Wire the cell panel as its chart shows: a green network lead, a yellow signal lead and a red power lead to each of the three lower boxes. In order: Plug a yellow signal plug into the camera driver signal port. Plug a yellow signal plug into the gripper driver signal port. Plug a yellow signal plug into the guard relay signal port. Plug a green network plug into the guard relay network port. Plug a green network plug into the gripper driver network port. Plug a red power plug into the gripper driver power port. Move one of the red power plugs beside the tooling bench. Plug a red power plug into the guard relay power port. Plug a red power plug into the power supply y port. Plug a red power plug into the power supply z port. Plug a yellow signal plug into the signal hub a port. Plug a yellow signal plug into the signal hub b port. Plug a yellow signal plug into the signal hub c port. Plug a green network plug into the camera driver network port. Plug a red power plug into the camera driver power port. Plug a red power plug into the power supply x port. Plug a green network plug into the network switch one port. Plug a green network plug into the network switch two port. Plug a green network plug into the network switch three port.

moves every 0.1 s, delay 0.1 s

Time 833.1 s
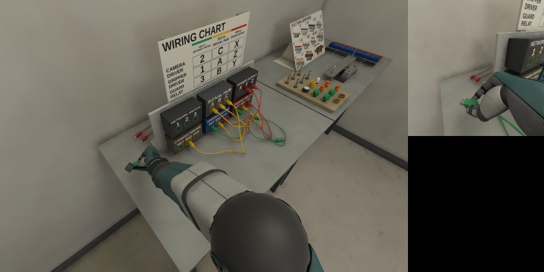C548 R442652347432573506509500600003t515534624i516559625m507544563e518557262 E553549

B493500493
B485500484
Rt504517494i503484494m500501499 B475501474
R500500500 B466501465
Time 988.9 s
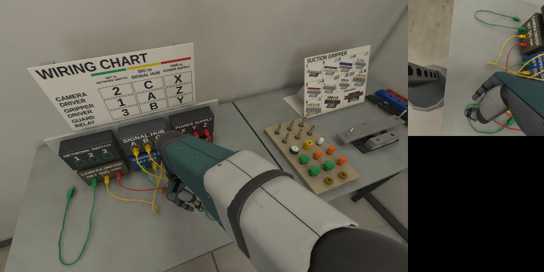C548 R497642302563573473429568518012t515527625i515566625m506543575e530544248 E553549

R505506502494484499500
R505506502493484499500
R504505502493484499500
R503506502493484500500
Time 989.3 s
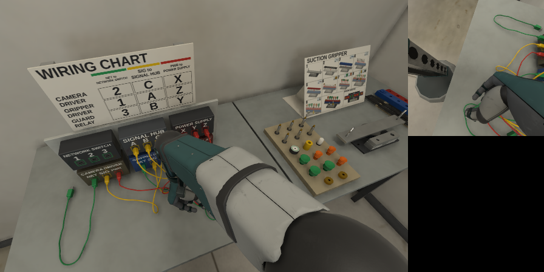C548 R499644303569570482428569494013t515527625i515566625m506543575e528546252 E553549

R504506501493484500500
R505507501492484500500
R505507501492484501500
R505507502492485501500
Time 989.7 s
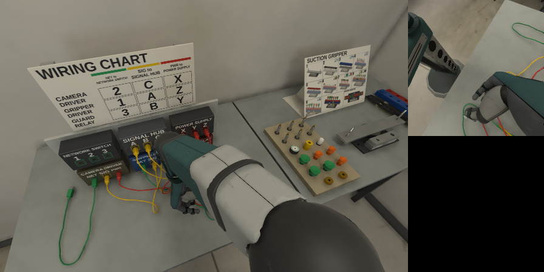C548 R501647304572569491432567470013t515527625i515566625m506543575e526549256 E553549

R506506503492485501500
R506507502491485501500
R504507502491486501500
R504508502491486502500
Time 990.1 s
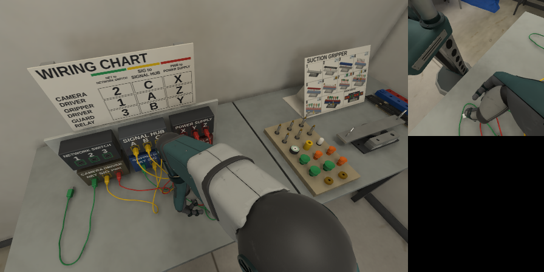C548 R503650306572570498440561448013t515527625i515566625m506543575e524552259 E553549

R504508502490486502500
R505509502490486502500
R505509502489486503500
R504510503489486503500
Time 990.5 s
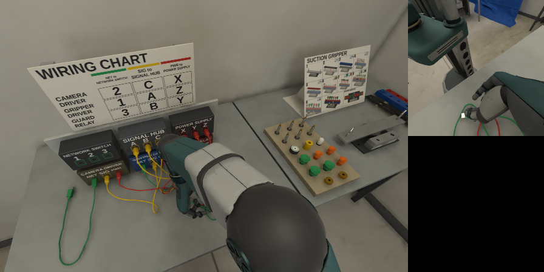C548 R505653307569572502451550429013t515527625i515566625m506543575e522557264 E553549

R503511504489487503500
R503511504489488503500
R504511504488488504500
R505512504488488504500
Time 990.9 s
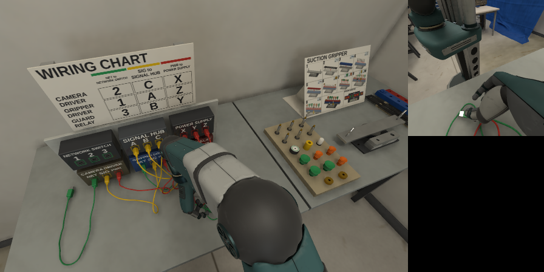C548 R507658309565576503463535414013t515527625i515566625m506543575e520562269 E553549

R505513505488489505500
R503512505488489505500
R502512505487489505500
R503511504488491505500
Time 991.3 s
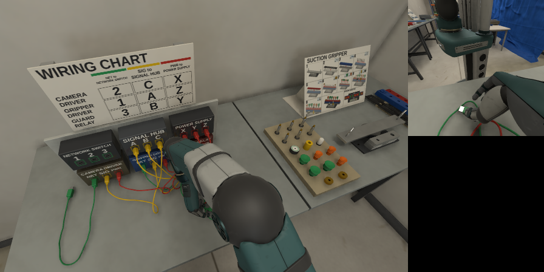C548 R508663311559580499477516404013t515527625i515566625m506543575e519569274 E553549

R503511503490493504500
R503508502492495503500
R502506501495496502500
R500503500497498502500
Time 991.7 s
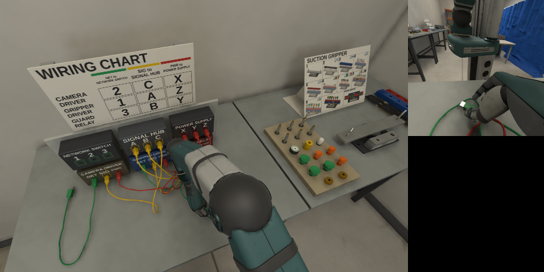C548 R510667312555583493486501401013t515527625i515566625m506543575e518576279 E553549

R500501499
R500500499500500500500
R500500500
hold
R499502500500502497500
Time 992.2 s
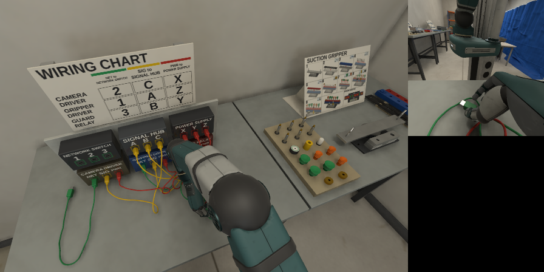C548 R509668312555583493487500401013t515527625i515566625m506543575e518578279 E553549

R499504500499504494500
R499504500
R500504500
R500503500
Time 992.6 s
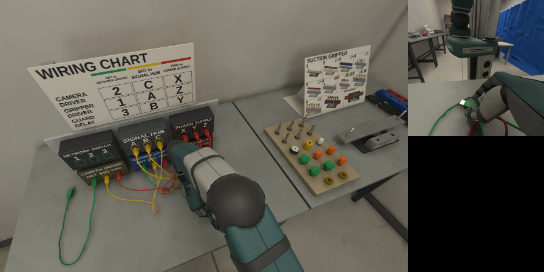C548 R509669312559580490484500401013t515527625i515566625m506543575e517581281 E553549

hold
R500502500
hold
R501502500
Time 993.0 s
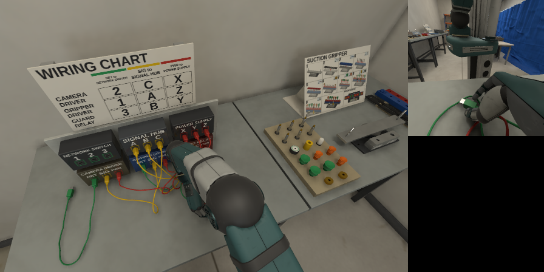C548 R509670312559580490484500401013t515527625i515566625m506543575e516581281 E553549

R500502500
R500502500
R500501500
R500502500
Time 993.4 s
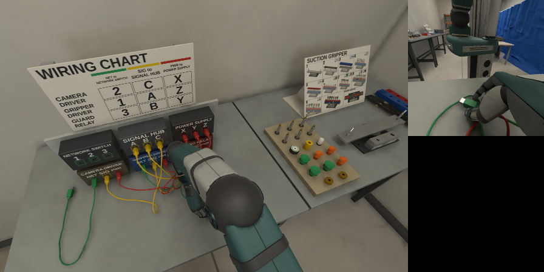C548 R509671312559580490484500401013t515527625i515566625m506543575e516582281 E553549

hold
R500501500
R501501500
R501502500
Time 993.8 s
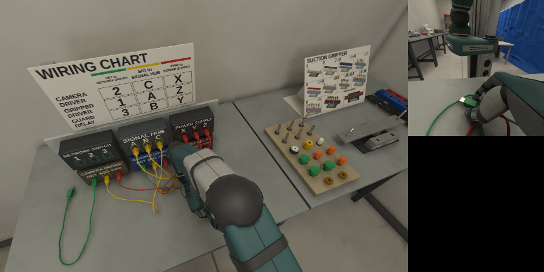C548 R509672312559580490484500401013t515527625i515566625m506543575e516582281 E553549

R500500500
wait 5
R501499499t499500499
Rt499506499i500496500
R501499499t500506500
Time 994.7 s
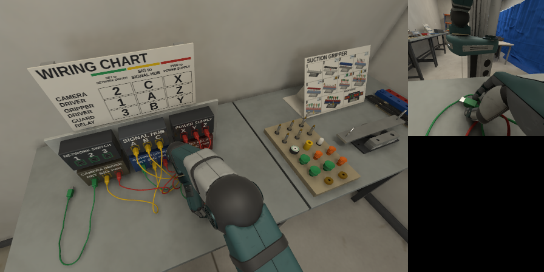C548 R509672312559580490484500401013t515527624i515566625m506543575e516582281 E553549

Rt500504500i500496500
Rt500503500i500495500
Rt500504500
Rt500501500i500498500
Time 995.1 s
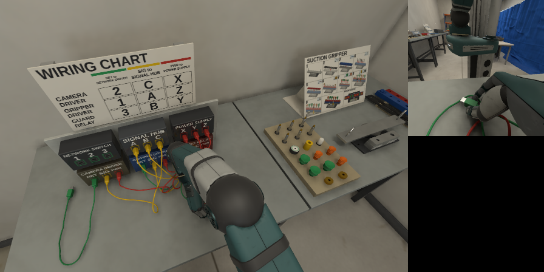C548 R510671312559580490484500401005t515532624i515562626m506543575e516582281 E553549

Rt501504499i501496499m500500497
Ri501496498
Rt501506498i501494498m500500497
Rt500506499m500500497
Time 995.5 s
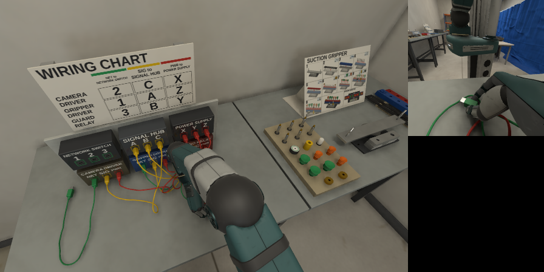C548 R510672312559580490484500401004t515533624i516560625m506544572e516582281 E553549

Rm500500497
Rm500500497
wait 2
Rt501515495i502486495
Rt503527489i505474489m500500499
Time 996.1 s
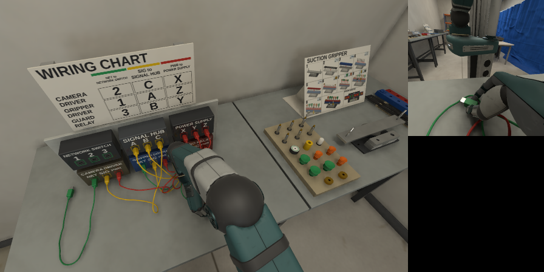C548 R510671312559580490484500401004t515533625i516560625m506544568e516582281 E553549

Rt505538480i508463480m500500498
Rm500500497
Ri508464479m500500497
Rm500500497
